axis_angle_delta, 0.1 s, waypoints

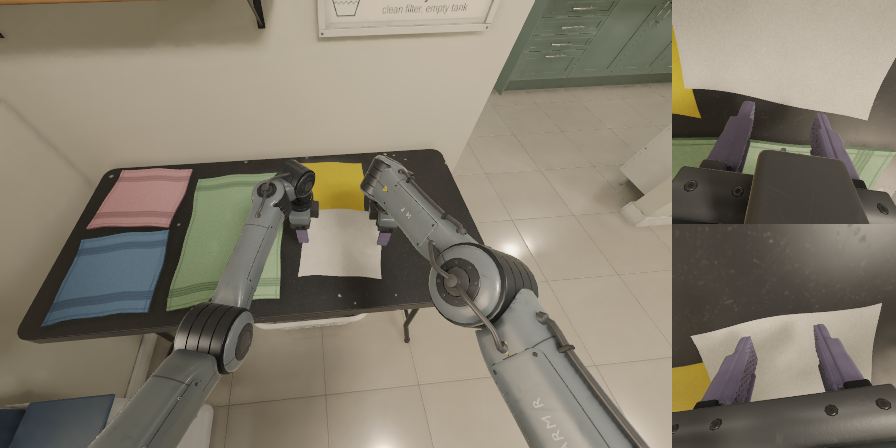R 672 -110 66, 0 1 -100, -100 -1 0, 57. L 670 114 66, 0 0 -100, -100 -2 0, 57. Base. Camera 232 3 725, 57 3 -82, 4 -100 0

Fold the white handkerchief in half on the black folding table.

right position: 0.0 0.0 -1.8; rotation: 0.02 -0.54 -0.84 0.5
left position: 0.0 0.0 -1.8; rotation: 0.03 -0.60 0.80 0.5
base: 0.0 0.0 0.0
